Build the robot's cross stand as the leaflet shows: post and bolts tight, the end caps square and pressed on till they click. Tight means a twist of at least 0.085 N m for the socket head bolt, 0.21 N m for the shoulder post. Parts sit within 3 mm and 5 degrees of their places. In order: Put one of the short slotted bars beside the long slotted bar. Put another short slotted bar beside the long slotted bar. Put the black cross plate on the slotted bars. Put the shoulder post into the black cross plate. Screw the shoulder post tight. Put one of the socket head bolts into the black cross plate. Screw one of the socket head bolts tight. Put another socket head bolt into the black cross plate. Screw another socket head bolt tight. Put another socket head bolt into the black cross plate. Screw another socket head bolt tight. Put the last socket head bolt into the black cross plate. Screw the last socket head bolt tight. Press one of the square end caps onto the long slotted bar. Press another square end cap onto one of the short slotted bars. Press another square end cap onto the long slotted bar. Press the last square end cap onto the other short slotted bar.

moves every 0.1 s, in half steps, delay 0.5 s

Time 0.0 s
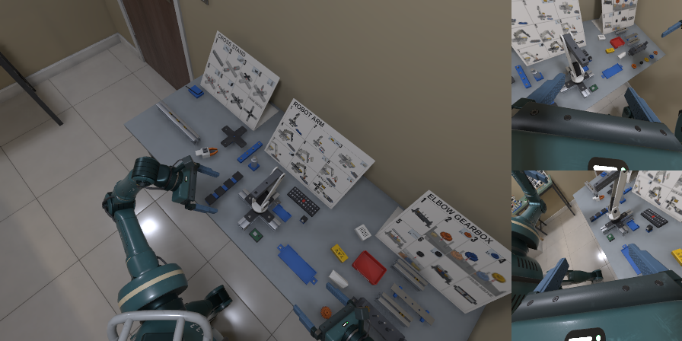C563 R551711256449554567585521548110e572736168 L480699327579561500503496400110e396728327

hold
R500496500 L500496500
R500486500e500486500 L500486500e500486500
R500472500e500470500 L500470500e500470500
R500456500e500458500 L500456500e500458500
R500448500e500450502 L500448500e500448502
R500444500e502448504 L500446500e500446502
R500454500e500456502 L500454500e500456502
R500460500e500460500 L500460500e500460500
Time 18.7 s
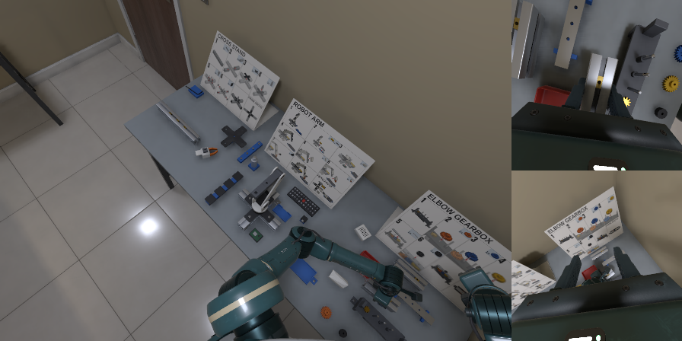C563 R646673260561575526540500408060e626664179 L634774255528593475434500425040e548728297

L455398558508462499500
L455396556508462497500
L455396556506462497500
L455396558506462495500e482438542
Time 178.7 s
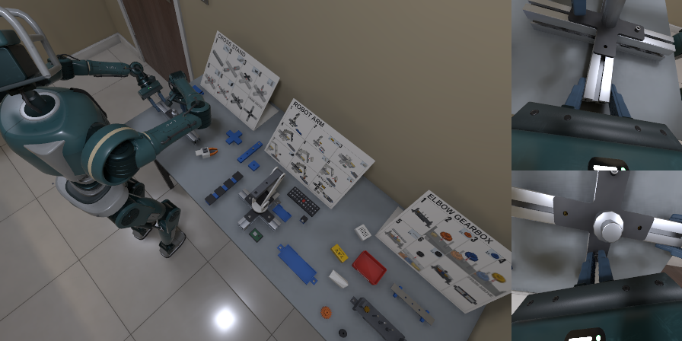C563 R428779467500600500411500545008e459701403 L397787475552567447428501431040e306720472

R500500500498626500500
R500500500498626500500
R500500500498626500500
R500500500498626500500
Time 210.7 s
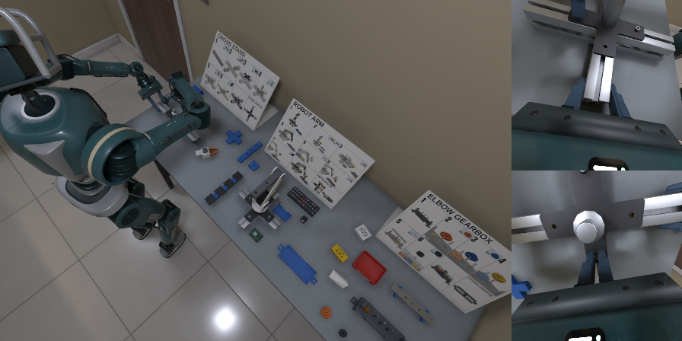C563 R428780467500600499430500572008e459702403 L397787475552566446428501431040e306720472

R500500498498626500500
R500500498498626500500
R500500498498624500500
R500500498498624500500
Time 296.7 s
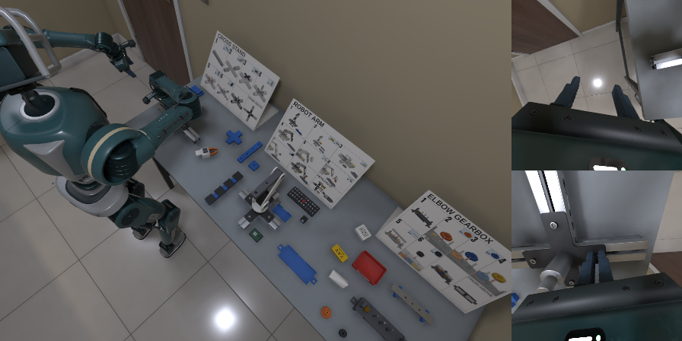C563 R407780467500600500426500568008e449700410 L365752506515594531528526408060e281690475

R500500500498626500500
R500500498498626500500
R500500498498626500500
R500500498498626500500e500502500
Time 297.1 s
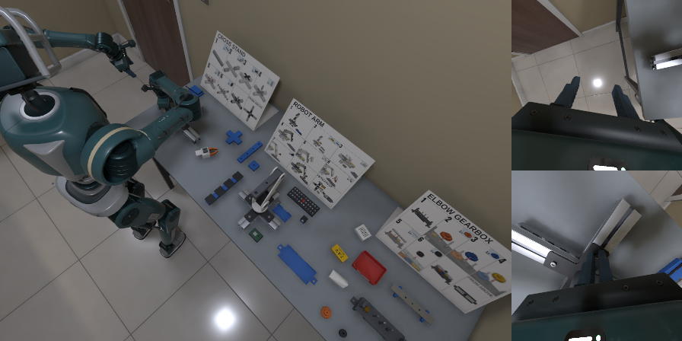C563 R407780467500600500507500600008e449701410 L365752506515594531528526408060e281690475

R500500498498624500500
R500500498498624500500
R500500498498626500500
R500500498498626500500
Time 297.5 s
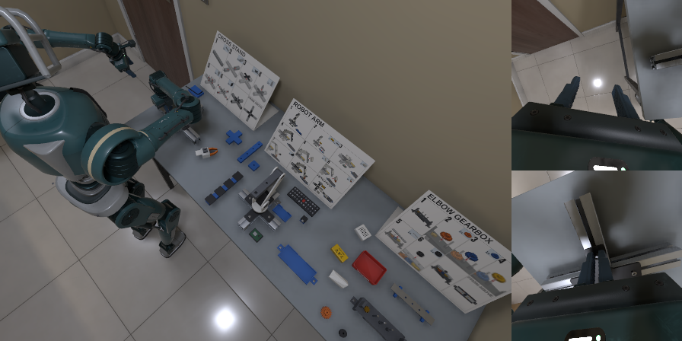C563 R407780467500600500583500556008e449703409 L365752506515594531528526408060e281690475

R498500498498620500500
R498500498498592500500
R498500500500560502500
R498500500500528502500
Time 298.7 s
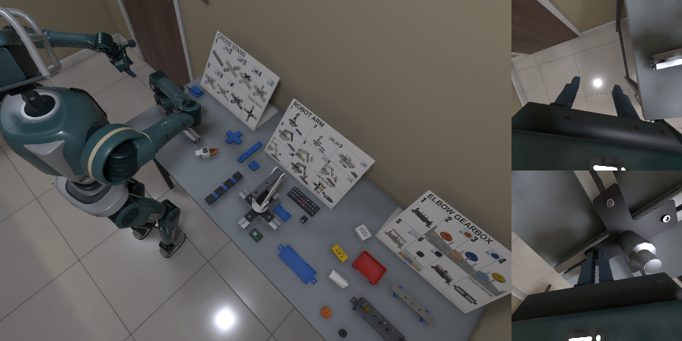C563 R407780467500600500544500410009e449707408 L365752506515594531528526408060e281690475

R500500500500404500500
R500500500500380502500
R500500500500376502500
R502500500502376500500
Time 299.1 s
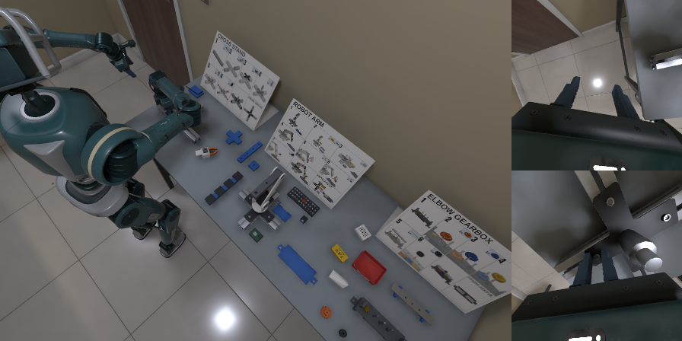C563 R407780467500600500544500410018e449707408 L365752506515594531528526408060e281690475

R500500500502374500500
R500500500502374500500
R500500500500374500500
R500500500500374500500
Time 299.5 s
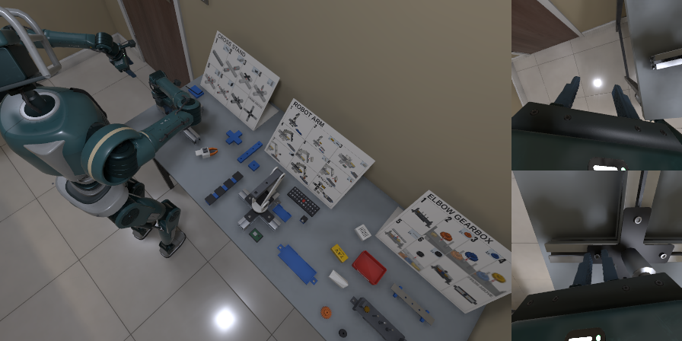C563 R407780467500600500590500457018e449705408 L365752506515594531528526408060e281690475

R500498500500374500500
R500500500500374500500
R500500500500376502500
R500500500500376502500
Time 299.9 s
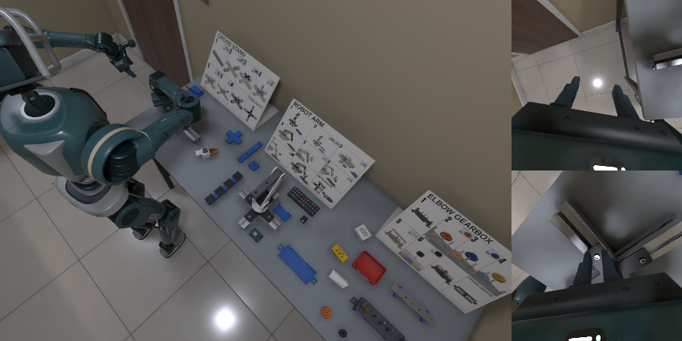C563 R407780467500600500590500543018e449703409 L365752506515594531528526408060e281690475

R500500500502374500500
R500500500502374500500
R500500500500374500500
R500500500500374500500
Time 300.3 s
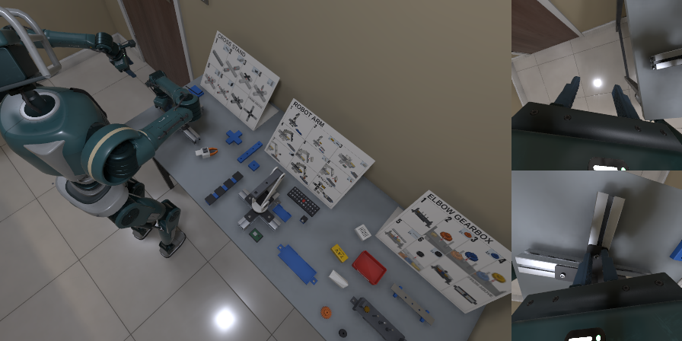C563 R407780467501600500522500598018e449701410 L365752506515594531528526408060e281690475

R498500500500380500500
R500500500500408500500
R500500500500442500482
R500500500500472500500
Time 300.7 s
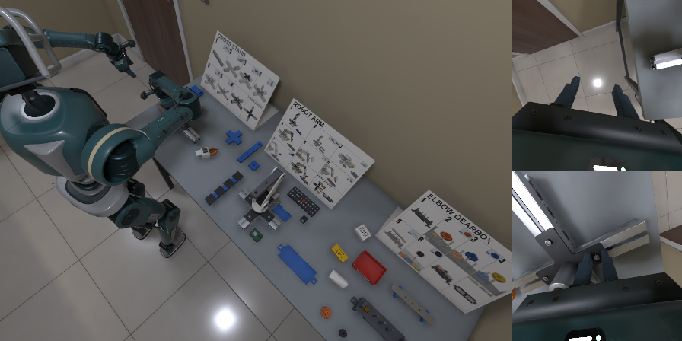C563 R407780467500600500438500578018e449700410 L365752506515594531528526408060e281690475

R500500500500490500500
hold
R500500500500508500500
R500500500500550500500
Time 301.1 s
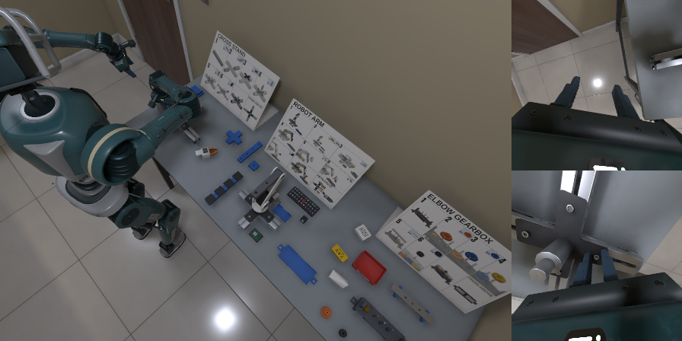C563 R407780467500600500401500515018e449699411 L365752506515594531528526408060e281690475

R500500500500596500500
R500500500500620500500
R500500500500624500500
R500500500500626500500
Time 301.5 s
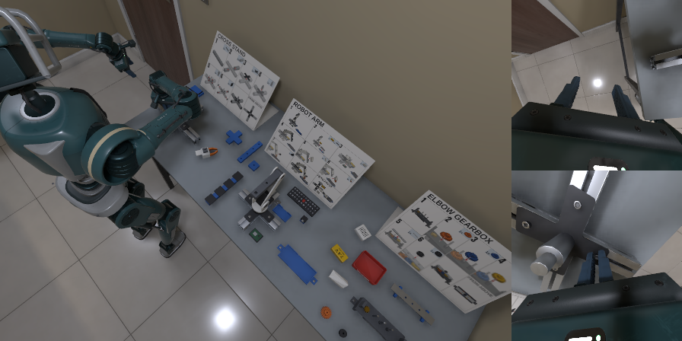C563 R407780467500600500400500507008e449699411 L365752506515594531528526408060e281690475

R500500500498626500500
R500500500498626500500
R500500500500626500500
R500500500500626500500
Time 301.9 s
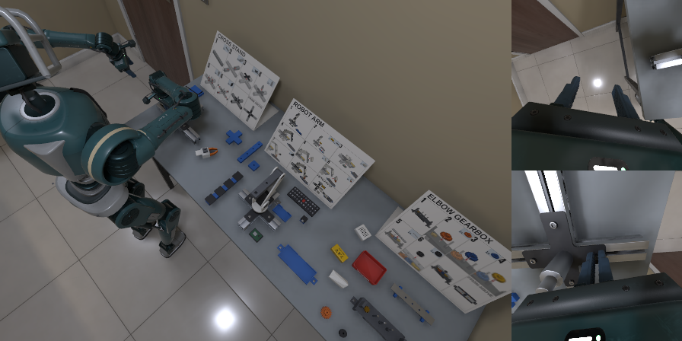C563 R407780467500600500426500568008e449700410 L365752506515594531528526408060e281690475

R500500500500626500500
R500500500498626500500
R500500500498626500500
R500500500498626500500e500502498
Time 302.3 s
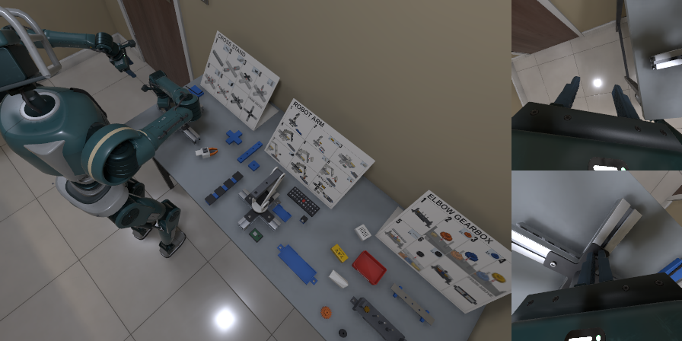C563 R407780467500600500507500600008e449701410 L365752506515594531528526408060e281690475

R500500500500624500500
R500500500500624500500
R500500500498626500500
R500500500498626500500
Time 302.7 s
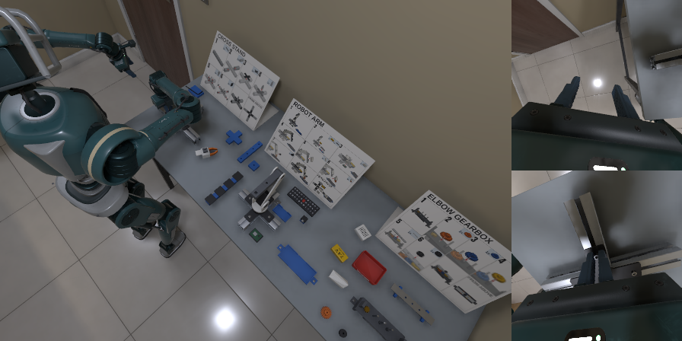C563 R407780467500600500583500556008e449703409 L365752506515594531528526408060e281690475

R500500500500620500500
R500500500500592500500
R500500500500560500510
R500500500500528500500
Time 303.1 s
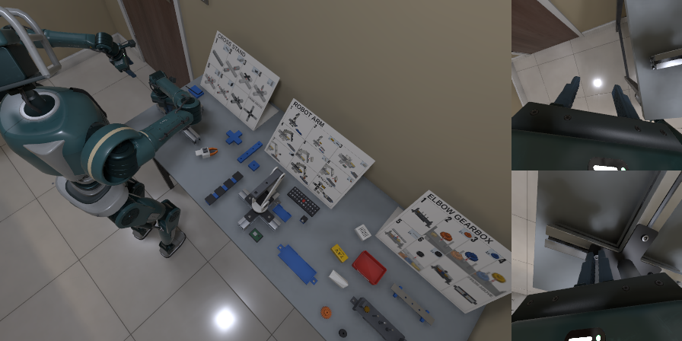C563 R407780467500600500596500471008e449704409 L365752506515594531528526408060e281690475

R500500500500510500500
hold
hold
hold
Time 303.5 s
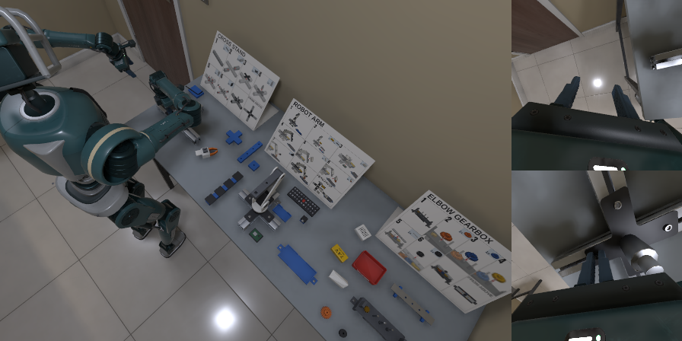C563 R407781467500600500551500414008e449706408 L365752506515594531528526408060e281690475

R498500500500450500500
R500500500500400500500
R500500500500376500500
R500500498500374500500
R500500498500374500500
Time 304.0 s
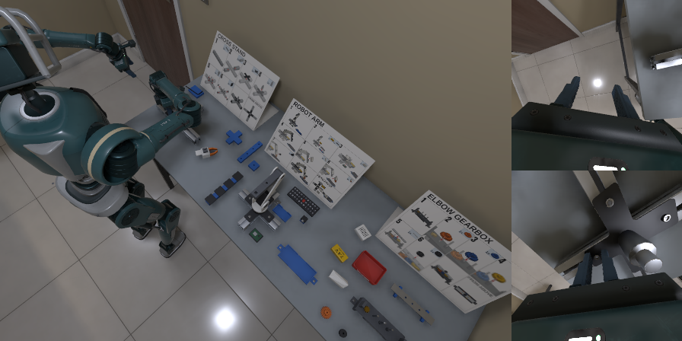C563 R407780467500600500543500410018e449707408 L365752506515594531528526408060e281690475

R500498500500374502500
R500498502500374502500
R500500500502374500500
R500500500502374500500
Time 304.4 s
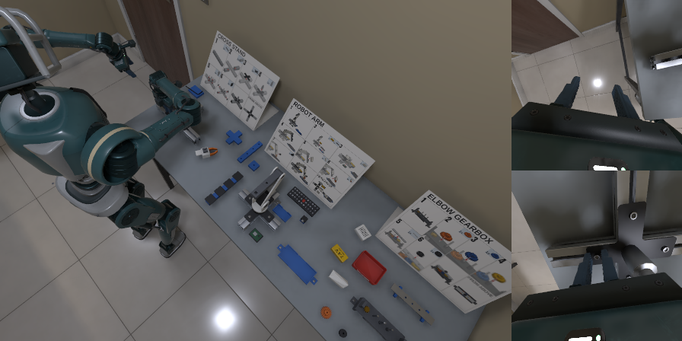C563 R407780467500600500585500447018e449705408 L365752506515594531528526408060e281690475

R500500500500374500500
R500500500500376500500
R500500500500376502500
R500500500500374502500
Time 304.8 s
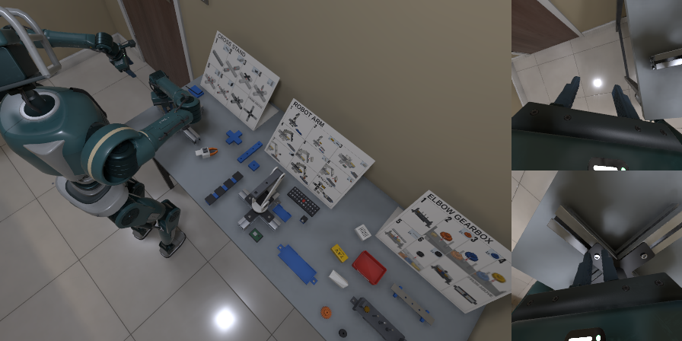C563 R407780467500600500594500533018e449703409 L365752506515594531528526408060e281690475

R502500500500374500500
R500500500502374500500
R498500500502374500500
R500500500500374500500
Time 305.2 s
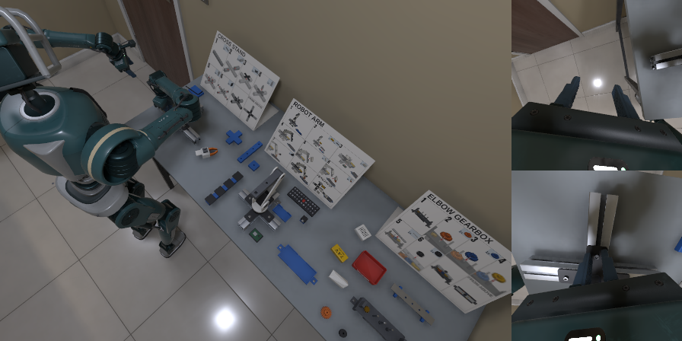C563 R407780467501600500533500594018e449701410 L365752506515594531528526408060e281690475

R500500500500380500500
R500500500500408500500
R500500498500440500482
R500500500500472500500
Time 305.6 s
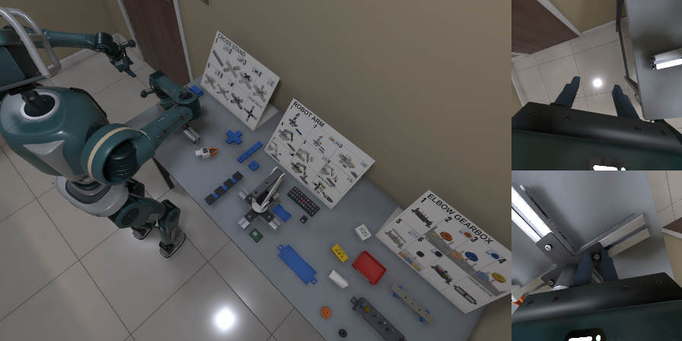C563 R407780467500600500447500585018e449700410 L365752506515594531528526408060e281690475

hold
hold
R500500500500508500500
R500500500500550500500
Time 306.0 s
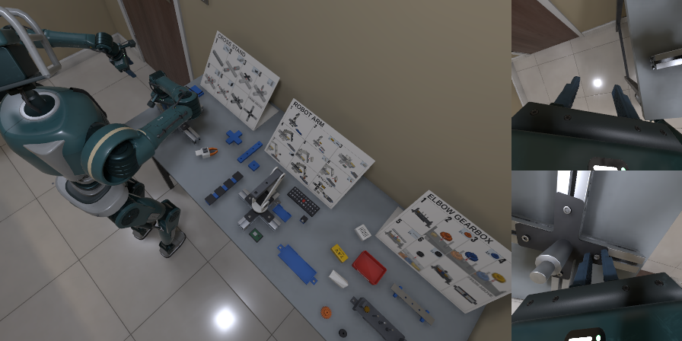C563 R407780467500600500402500520018e449699410 L365752506515594531528526408060e281690475

R500500500500596500500
R500500500500620500500
R500500500500624500500
R500500500498626500500
